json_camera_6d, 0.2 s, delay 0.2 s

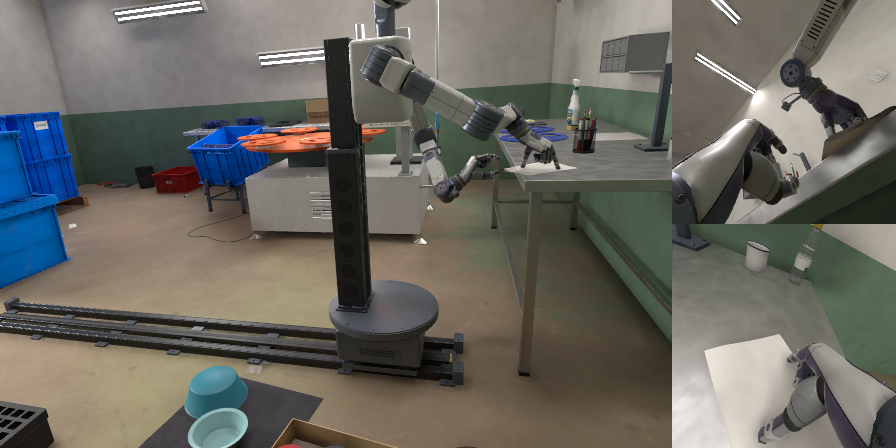R 738 -210 1583, 21 85 49, 81 13 -57, 72, tips 16 -12 123, 15 106 123, 6 44 74, -10 40 67, -21 39 60. L 623 -229 1700, 99 -4 -13, 8 95 31, 23, tips 15 -20 124, 15 -73 125, 6 -44 74, -10 -40 66, -22 -39 59. Base. Camera 1146, -7 -95 -30
{"right": {"position": [0.738, -0.210, 1.583], "rotation": [0.545, -0.517, 0.660, 0.812, 0.128, -0.570], "gripper": 0.072, "thumb": [0.016, -0.012, 0.123], "index": [0.015, 0.106, 0.123], "middle": [0.006, 0.044, 0.074], "ring": [-0.010, 0.040, 0.067], "little": [-0.021, 0.039, 0.060]}, "left": {"position": [0.623, -0.229, 1.700], "rotation": [-0.111, 0.314, -0.943, 0.075, 0.949, 0.307], "gripper": 0.023, "thumb": [0.015, -0.020, 0.124], "index": [0.015, -0.073, 0.125], "middle": [0.006, -0.044, 0.074], "ring": [-0.010, -0.040, 0.066], "little": [-0.022, -0.039, 0.059]}, "base": [0.000, 0.000, 0.000]}

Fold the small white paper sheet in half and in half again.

{"right": {"position": [0.744, -0.211, 1.601], "rotation": [0.261, -0.564, 0.784, 0.955, 0.032, -0.295], "gripper": 0.072, "thumb": [0.014, -0.013, 0.122], "index": [0.015, 0.105, 0.124], "middle": [0.006, 0.044, 0.075], "ring": [-0.010, 0.040, 0.066], "little": [-0.022, 0.039, 0.060]}, "left": {"position": [0.624, -0.229, 1.700], "rotation": [-0.110, 0.314, -0.943, 0.074, 0.949, 0.307], "gripper": 0.023, "thumb": [0.015, -0.020, 0.124], "index": [0.015, -0.073, 0.125], "middle": [0.006, -0.044, 0.074], "ring": [-0.010, -0.040, 0.066], "little": [-0.021, -0.040, 0.058]}, "base": [0.000, 0.000, 0.000]}
